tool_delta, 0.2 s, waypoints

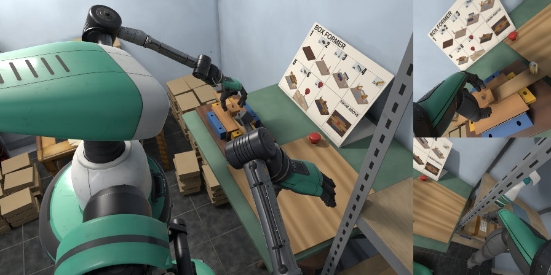R 136 603 409, 0 100 0, 98 0 20, 96, tips 15 -12 123, 21 106 124, 4 106 125, -13 107 122, -28 104 102. L 34 833 986, -2 100 0, -92 -2 -40, 46, tips 15 -16 125, 24 -77 125, 7 -78 125, -10 -41 65, -21 -39 59. Base. Camera 1743, -6 71 70, 100 8 0

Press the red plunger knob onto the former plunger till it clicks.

R500500499500500500500i500500500r500500500 L511489472501501500501t500501500i500500500m500499500r500500500l500500500 B500500500
